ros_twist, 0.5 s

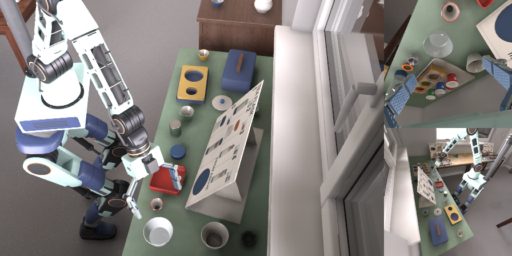R 352 -441 165, 21 -42 -88, 80 59 -9, 138. Base. Camera 400 -955 1152, 6 62 -78, 99 -10 0

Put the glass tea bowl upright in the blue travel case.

twist: {linear: {x: -0.033, y: -0.024, z: -0.046}, angular: {x: 0.09, y: -0.13, z: -0.31}}
gripper: {position: 0.138}
cmd_vel: {linear: {x: 0.000, y: 0.000}, angular: {z: 0.000}}
